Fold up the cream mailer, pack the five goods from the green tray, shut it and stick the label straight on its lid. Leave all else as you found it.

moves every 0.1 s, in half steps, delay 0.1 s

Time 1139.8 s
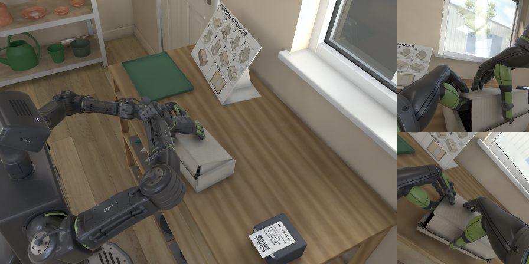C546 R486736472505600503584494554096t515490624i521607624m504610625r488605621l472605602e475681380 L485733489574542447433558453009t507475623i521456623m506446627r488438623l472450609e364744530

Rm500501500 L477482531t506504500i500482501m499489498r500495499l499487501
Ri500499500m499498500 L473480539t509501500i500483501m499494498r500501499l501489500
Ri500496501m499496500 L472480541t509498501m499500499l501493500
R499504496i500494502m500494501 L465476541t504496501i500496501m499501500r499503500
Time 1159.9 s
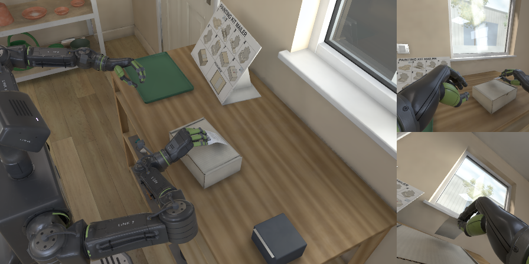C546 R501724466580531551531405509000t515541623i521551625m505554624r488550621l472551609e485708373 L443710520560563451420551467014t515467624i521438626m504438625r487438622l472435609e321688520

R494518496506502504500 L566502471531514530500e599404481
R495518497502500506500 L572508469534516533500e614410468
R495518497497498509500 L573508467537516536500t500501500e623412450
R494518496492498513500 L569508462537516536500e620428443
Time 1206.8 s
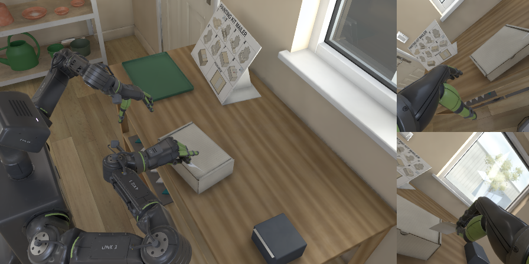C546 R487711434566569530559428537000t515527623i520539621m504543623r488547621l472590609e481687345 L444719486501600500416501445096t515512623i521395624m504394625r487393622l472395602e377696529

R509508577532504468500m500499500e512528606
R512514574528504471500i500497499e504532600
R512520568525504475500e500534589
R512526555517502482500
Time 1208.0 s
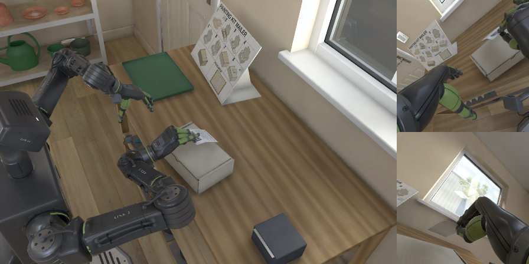C546 R492718461585533542532406509000t516528623i520540622m504542623r488547621l472590609e483699378 L444719486501600500416501446096t515512623i521395624m504394625r487393622l472395602e377696529

R500496494
hold
hold
hold
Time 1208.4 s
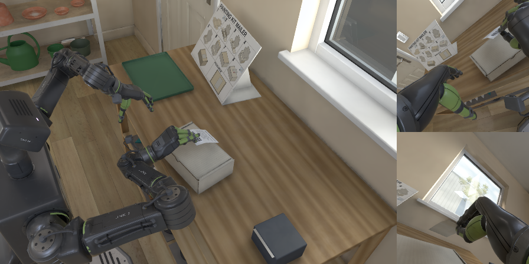C546 R492718460585533542532406509000t516528623i520540622m504542623r488547621l472590609e483699378 L444719487501600500416501445096t515512623i521395624m504394625r487393622l472395602e377696529

hold
hold
hold
hold
hold
R499498498
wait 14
Ri500497498
hold
hold
hold
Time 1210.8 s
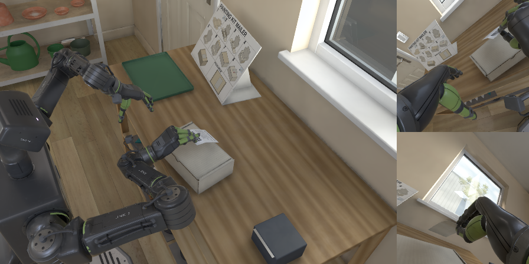C546 R492718460584533542532406509000t516528623i521540621m504542623r488547621l472590609e483699378 L444719486501600500416501445096t515512623i521395624m504394625r487393622l472395602e377696529

Ri498496498
R499502496 L506498500500504500500t500488502i500506501m500507500r500507500l500505503
R497518491499500498500 L535496511499522503500t500483502i500512501m500512500r500512500l500509505
R496532487497500497500 L563494523499540504500t500484501i500512500m500512500r500512500
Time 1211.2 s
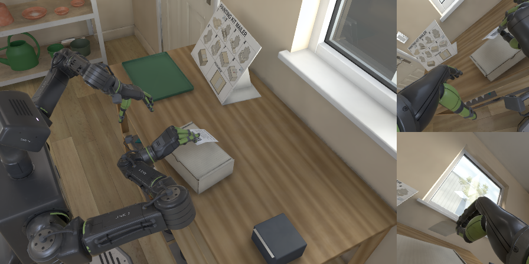C546 R492718460585533542532406509000t516528623i521540621m504542623r488547621l472590609e483699378 L444719487501600500415501447096t515510623i521396625m504395625r487395622l472396603e377696529

R497536484497500497500m501498499e503512501 L575494530499550504500t500489500i500507499m500512500r500512500l500510504
R497532484497500499500 L577492529499550504500t500490500i500508499m500512500r500512500l500510503
R497522491497498503500 L577494523499550503500t500487500i500512500m500512500r500512500l500509502
R496518495494498508500m500499500 L576498512499548503500t500487500i500512500m500512500r500512500l500515501
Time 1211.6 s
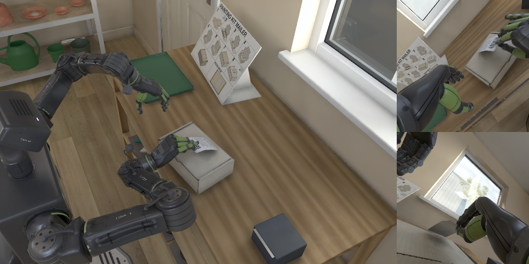C546 R491726457585533542531406512000t516528623i521540621m505542623r488547621l472590609e484703378 L461717494496600500402496482063t515491625i521412625m504413625r487413622l472411609e384701528

R496516495488498515500m499500500 L574502494501542502500t500490500i500512500m500512500r500512500l500513500
R496516495484498520500 L571506474500534500500t500491500i500512500m500512500r500512500l500511500
R499514496481498525500m500499499e502488480 L564510459500526500500t500491500i500512500m500512500r500512500l500511500e556500471
R497514497480496528500e502484480 L559510451500522500500t500490500i500512500m500512500r500511500l500510500e552496466
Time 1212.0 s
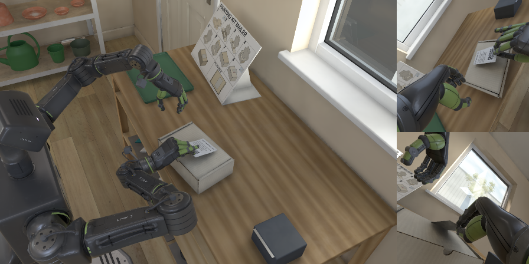C546 R491730457581544540540410519000t516528623i521539621m504542623r488547621l472590609e484703375 L475718493494600500401494509038t515479625i521425625m504426625r487426622l472425609e393702524

R497510497477496527500 L554508448501518497500t501496499i500503500m500502500r500505500l500506500
R497510497479496526500 L554508448501516497500t502481494i500510497m500506498r500504500l500504500
R497504499489498516500 L553506451499516498500t501493498i500505499m500503499
R499500498 L550506449500516500500t502480493i500512497m500508498
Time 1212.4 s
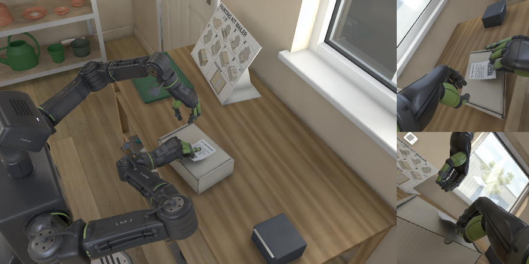C546 R490734456569565533556424534000t516528623i521539621m504542623r488547621l472590609e485700371 L488721482494600501403494523019t515468623i521435625m504434625r487435622l472434609e405702517

L549510452500516500500t499507503i500498502m500501501
L546516455499516498500t500495499i500503500m500502500
R497498499 L533524468499510498500t498512504i500495502m500497501
L518532484501506497500
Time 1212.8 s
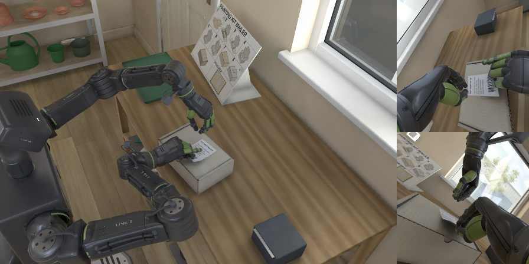C546 R490735456567567532557426535000t516528623i521539621m504542623r488547621l472590609e485700371 L501724471494600502407494536004t516460622i521442625m504440625r487437622l472435609e417703505

L508536493
L501532497t500504501
L500516500
L498504501
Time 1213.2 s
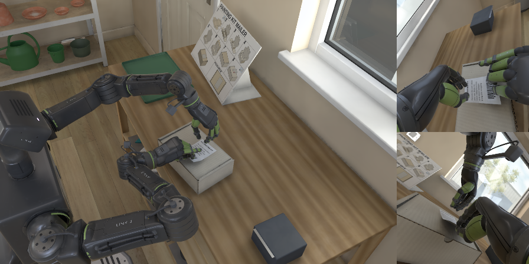C546 R490735456567567532557426535000t516528623i521539621m504542623r488547621l472590609e485700371 L503732470495600502408495538015t515468624i521438626m504438625r487437622l472435609e417707506

hold
hold
hold
hold
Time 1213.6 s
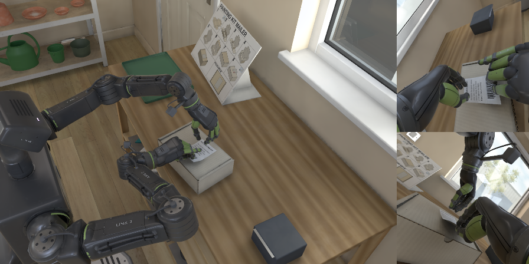C546 R490735456567567532557426535000t516528623i521539621m504542623r488547621l472590609e485700371 L503732470495600502408495538015t515468624i521438626m504438625r487437622l472435609e417707506

Rt501505499
R496498501
hold
hold
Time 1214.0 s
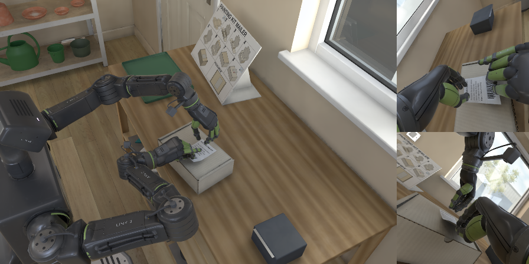C546 R490735456567567532557426535000t516528623i521539621m504542623r488547621l472590609e485700371 L503732470495600502408495538015t515468624i521438626m504438625r487437622l472435609e417707506

L498500501
L495518504
L492536507e492518513
L493536504498500501500e493518511
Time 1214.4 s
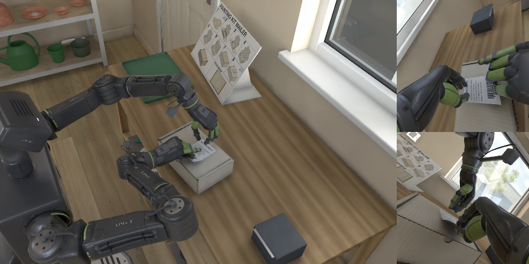C546 R490735456567567532557426535000t516528623i521539621m504542623r488547621l472590609e485700371 L502734470495600502408495538015t515468624i521438626m504438625r487437622l472435609e417708506

Rt502505499 L496528499e497516505
L497520499e501512502
L497518499e499508503
L496520499i500498500
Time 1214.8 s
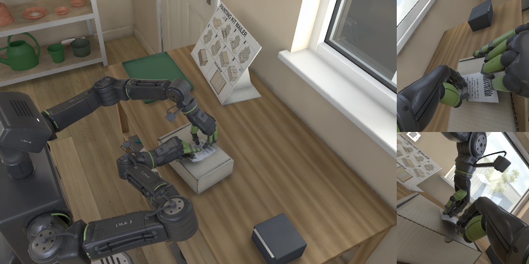C546 R490734456567567532557426535000t516528623i521539621m504542623r488547621l472590609e485700371 L502739471496600501407496538015t515468624i521440625m504438625r487437622l472435609e415711508

L494522500m500500501
Li501497501
hold
Ri499496498 Li501496502m500499502
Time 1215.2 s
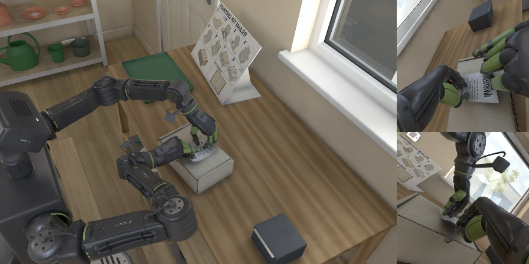C546 R490735456567567532557426535000t516528623i521539621m504542623r488547621l472590609e485700371 L502740471497600501407497538014t515468624i521440624m504438624r487437622l472435609e415711509

hold
Li501495502
hold
Li501494502
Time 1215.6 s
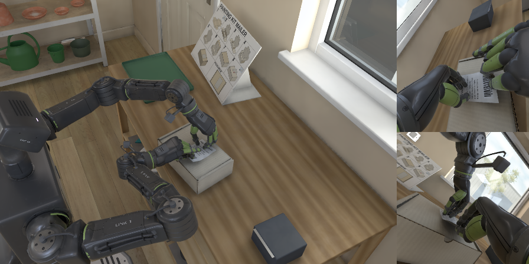C546 R490735456567567532557426535000t516528623i520539621m504542623r488547621l472590609e485700371 L502740471497600501407497538014t515468624i521440625m504438625r487437622l472435609e415711509

L496510499m500498502
L496498499
L492488496i500494501
R497496499 L487482492
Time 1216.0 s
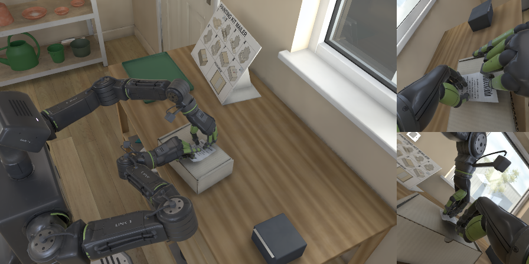C546 R490735457567567532557426535000t516528623i520539621m504542623r488547621l472590609e485700371 L502739471495600501408495538017t515468624i522436626m504437626r487437622l472435609e415711508

L478482484i499501499
Rt501505499 L471492478i500504499m500501499
L475508481i500504499
L484520489
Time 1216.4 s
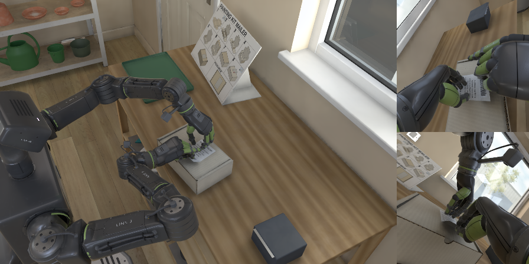C546 R490734457567567532557426535000t516528623i520539621m504542623r488547621l472590609e485700371 L497737467495600502408495538017t515468624i521436626m504437626r487437622l472435609e413711510

L492522496
L498518501
L498522501
L496526501
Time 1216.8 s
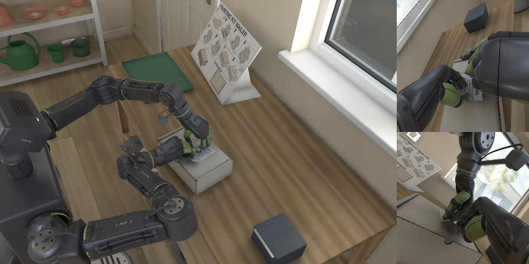C546 R490734457567567532557426535000t516528623i520539621m504542623r488547621l472590609e485700371 L496740467496600501408496538014t515469624i521439625m504439625r487437622l472435609e413712511

L496526501
Lm500497501
Li500497502m500496502
hold
Li500496502m500495502
Lm500495502
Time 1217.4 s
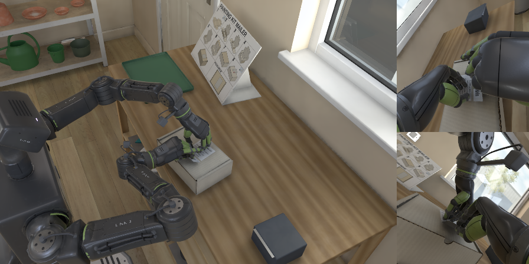C546 R490734457567567532557426535000t516528623i520539621m504542623r488547621l472590609e485700371 L496740466497600501407497538014t515469624i521440625m504440624r487437622l472435609e413713511

Rt500504499i499497499 Li500495502m500495502
Rt500501500i500499500m500499500 Li500494502m500495502
Rt500499500i500501500m500501500r500501500l500501500 Lm500494503
Rt500497500i501503501m500504500r500504500l500503499
Rt500495500i501506501m500506500r500505500l500504498 Li500493502
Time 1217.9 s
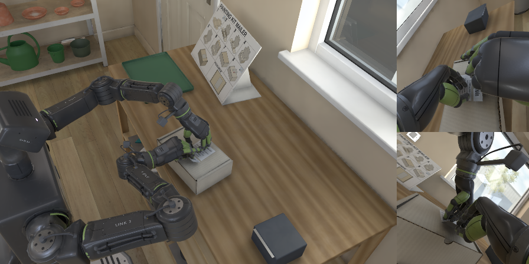C546 R490734456567567532557426535000t516526623i520540621m504543623r488548621l472591609e485700371 L496740466497600500407497538014t515469624i521440625m504439625r487437622l472435609e413713511

Rt499493500i501518503m500515501r499514500l500503499
Rt499494501i501517503m500513501l500499500
Rt499495501i500516502m500514502r500510501l500498501 Li500492502m499494503
Rt499497501i500509501r500505500l501493501
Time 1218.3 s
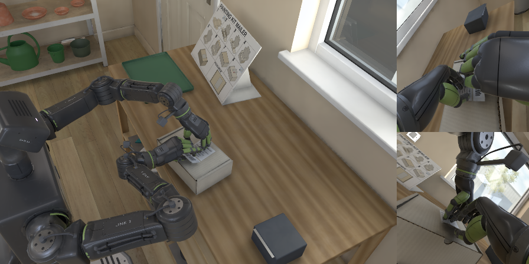C546 R490734456567567532557426535022t516519624i521556624m504556623r487560621l472592608e485700371 L496740466497600501407497538015t515469624i521440625m504439625r487437622l472435609e413713511

Rt499499501l500493501
Rm500502501l500491500 Li501491502m500494503
R497500497t499501501l500491500
R494500494t499502500l500493500 Lm500494503
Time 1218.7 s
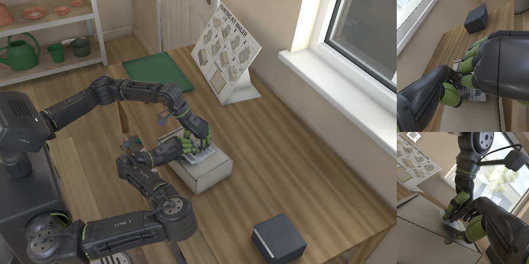C546 R489734456567567532557426535030t515518625i521563625m504563625r487563621l472582609e485700371 L496740466497600501408497538015t515469624i521439625m504438625r487437622l472435609e413713511

R490498491l500491500 Li501491502
R486496490t499501499l500490500
R483494487t499502500l501489500 Li501490502
R485496488t500505500e498492501 Lm499493503
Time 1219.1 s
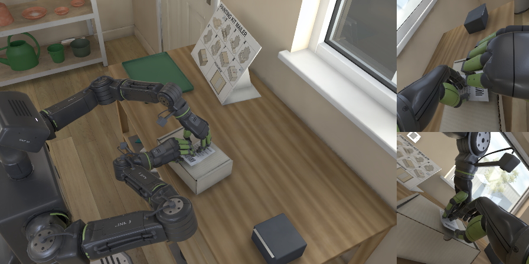C546 R487734454567567532557426535028t515520625i521563625m504563625r487563621l472569609e485700371 L496740466498600501407497538015t515469624i521439625m504438625r487437622l472435609e413713511

R493498492t500508500
Rt501509500l500499500 Li501490503m499494504
hold
hold
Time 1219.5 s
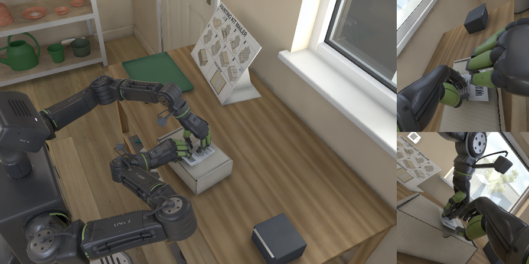C546 R485734453567567532557426535019t515529625i521563625m504563625r487563621l473565609e484699371 L496740466498600501408497538016t515469624i521439625m504438625r487437622l472435609e413712511

L499528503
hold
R503502501 Li501489502m500494503
R504502501
R504502501
hold
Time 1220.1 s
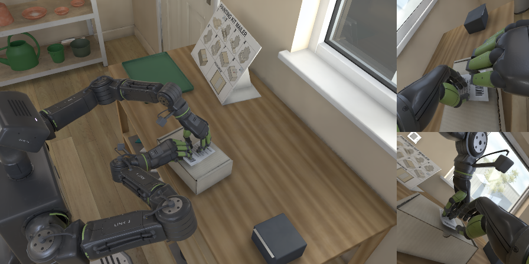C546 R486734453567567532557426535017t515530625i521563625m504563625r487563621l473565609e485700371 L496740466498600501408497538016t515469624i521439626m504438625r487437622l472435609e413712511

hold
R476502491
R450504483 L499526503
R444510485e492504539 L499516503i501488501
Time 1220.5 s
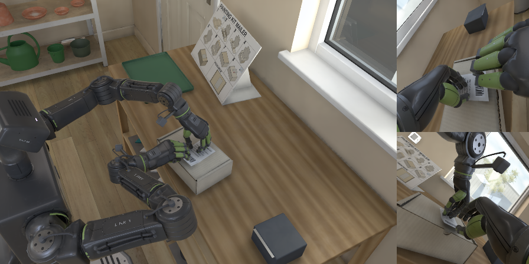C546 R480734451567567532557426535017t515530625i521563625m504563625r487563621l473565609e484701373 L496740467498600501408497538016t515469624i521438626m504438625r487437622l472435609e413712512

R453518491e493506540 L500504500
R467530496e492506539 L496494495
R482540502e486488541 L489486491i500496501m499495502
R487542506e481476544 L480488484i500505500m499497501
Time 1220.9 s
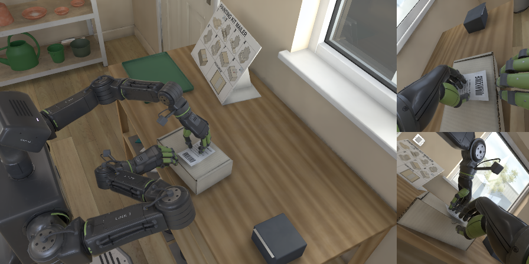C546 R473741451567567532557426535017t515530625i521563625m504563625r487563621l473565609e482700382 L495738466495600501408495538024t515469624i522427627m504433628r487437622l472435609e413711511

R489542510e481482544 L475494483i499510499m500503498
R489542510e479488545 L480508486m501505497
R491540505e480490541 L488518489i499506499m501505498
R494524502e487494525 L494520494
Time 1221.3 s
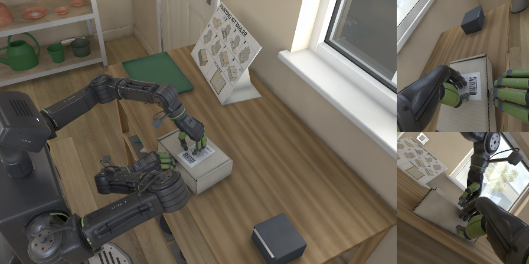C546 R471749452567567532557426535017t515530625i521563625m504563625r487563621l473565609e479698389 L491739463495600502408495538018t515469624i521436626m504436626r487437622l472435609e412711512

L494520496m500501500
R499500498 L495526497
L496530499
L494530500i501500500
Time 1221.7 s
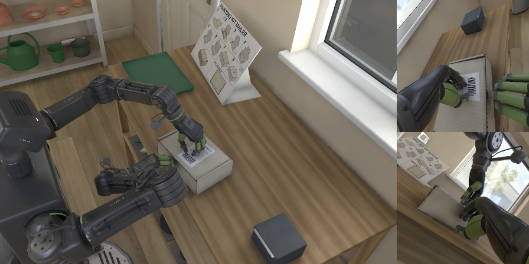C546 R471752453567567532557426535017t515530625i521563625m504563625r487563621l473565609e477697393 L492740463497600501407497537015t515469624i520439625m504439625r487437622l472435609e411712513

L494528500m500498501
L494516500i501499501
L493504498i501499501
L490492495i501499501m499498501
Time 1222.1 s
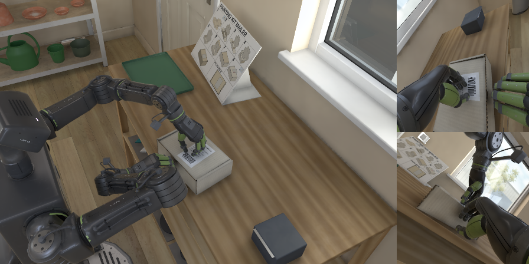C546 R471752453567567532557426535017t515530625i521563625m504563625r487563621l473565609e477697392 L491740463497600501407497538015t515469624i521438625m504438625r487437622l472435609e411713513

L488484489
L482484485e498484501
L477494482
L479508488i499501500m501501500
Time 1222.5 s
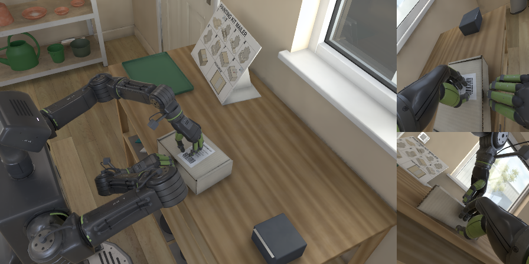C546 R471752453567567532557426535017t515530625i521563625m504563625r487563621l473565609e477697392 L488738460495600502408495538016t515469624i522437626m503437625r487437622l472435609e410710513

L487518492
L492520494
L495518497
L496524499
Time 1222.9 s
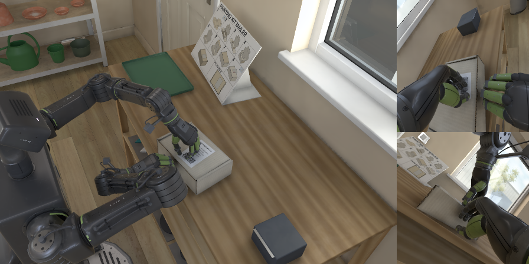C546 R471751453567567532557426535017t515530625i521563625m504563625r487563621l473565609e477697392 L486740459497600501407496538015t515469624i520439625m504439625r487437622l472435609e409712514

L496528499i501499500m500499500
hold
L494526500i501498501
L494514500i501497501m499497501
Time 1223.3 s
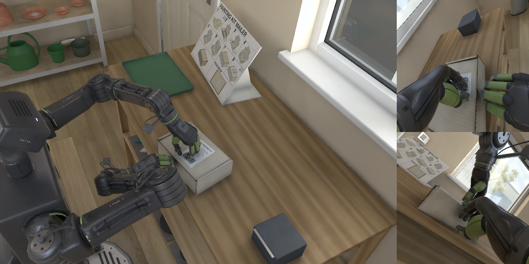C546 R471752453567567532557426535017t515530625i521563625m504563625r487563621l473565609e477697392 L487740459498600501407498538014t515469624i521440624m504440624r487437622l472435609e409712515

L496500499m499497502
L497482499
L501464502m500498501
L506446504i499500500m501500500
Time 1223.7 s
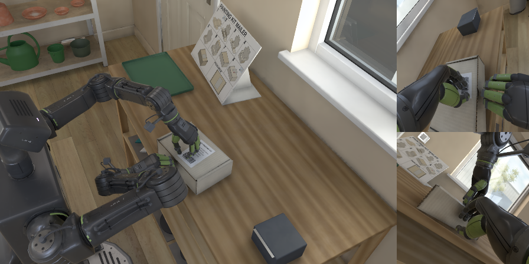C546 R471752453567567532557426535017t515530625i521563625m504563625r487563621l473565609e477697392 L486737460495600501408495538017t515469624i522437625m503437626r487437622l472435609e410710514

L510444505i499501500m501501499
L508464504
L502486499i500501500
hold
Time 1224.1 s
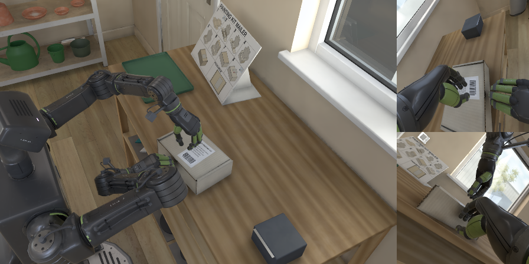C546 R471752453567567532557426535017t515530625i521563625m504563625r487563621l473565609e477697392 L488729461495600501408495538016t515469624i521438625m504437625r487437622l472435609e411706512

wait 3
R497498499
R497496497e495490504
hold
hold
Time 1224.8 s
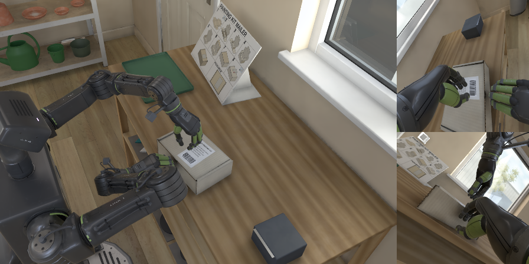C546 R471751453567567532557426535017t515530625i521563625m504563625r487563621l473565609e476696393 L488729461495600502408495538016t515469624i521438625m504437625r487437622l472435609e411706512

hold
R509498508 L476474517502484499500t500506500i500494500m500494500r500494500l500494500
R521498518 L452450533501468497500t500518500i500482500m500484500r500486500l499485501e461462528
R522498520 L437446540501462496500t500529500i500471500m500471500r500471500l500473499
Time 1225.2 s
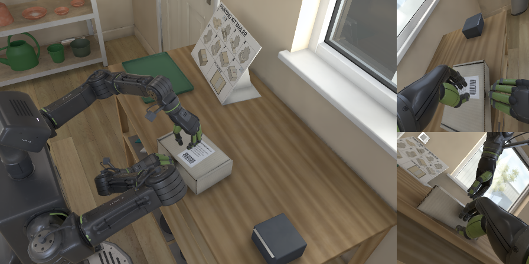C546 R473751454567567532558426535017t515530625i521563625m504563625r487563621l473565609e476695392 L485726463495600502405495530021t515471624i521435625m504435625r487434622l472433610e407702515

R519498519 L431458540499460498500t500533500i500464499m500464500r500469501l499470495
R520500516500498500500 L422470539500460500500t500526499i500473498m500472500r501474501l500481494
R522500516m499501500e499492496 L417480536502462499500t500517498i500485498m500484499r500483499l501490495
R522500514e497492499 L416486532501462497500r500491498l501493496
